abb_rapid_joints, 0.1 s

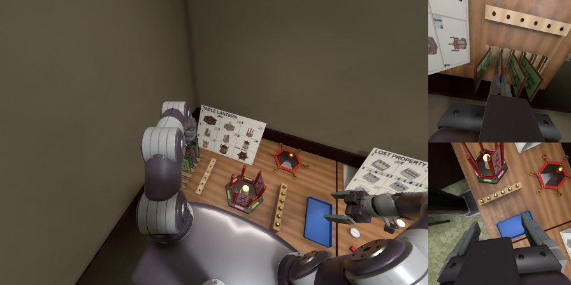R joints 39 8 63 78 30 47 -141, 359 -321 1132, 9 40 -91, 98 -21 0, 92. L joints 23 57 38 56 -10 27 -104, 474 382 966, 0 8 -100, -100 -1 0, 3. Torso joints 951. Base. Camera 10 29 1817, 53 23 -81, 39 -92 0
T_ROB_R: MoveAbsJ [38.7,8.3,62.7,77.6,30.3,46.7,-140.7], vmax, fine, tool0;
T_ROB_R: g_MoveTo 92.3;
T_ROB_L: MoveAbsJ [22.9,57.0,38.3,56.2,-9.7,26.8,-103.9], vmax, fine, tool0;
T_ROB_L: g_MoveTo 2.9;
Set_torso [950.7];
Set_base [0.0,0.0,0.0];

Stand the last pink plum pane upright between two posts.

T_ROB_L: MoveAbsJ [23.0,56.2,38.4,56.8,-9.7,27.0,-104.0], vmax, fine, tool0;
T_ROB_L: g_MoveTo 0.3;
Set_base [0.1,0.0,0.0];
